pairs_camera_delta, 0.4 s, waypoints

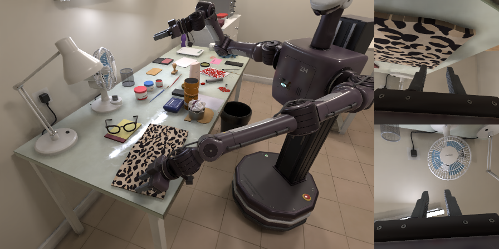R -148 -429 1022, -94 27 20, 0 60 -80, 30. L -158 201 714, -77 45 46, -8 64 -76, 38. Camera 631, 1 -80 -60

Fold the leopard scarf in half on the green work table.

R: position x=+0 y=+0 z=+0 | L: position x=-3 y=+19 z=+15 rotation rx=-0.6 ry=+0.1 rz=+0.3 grip=-10
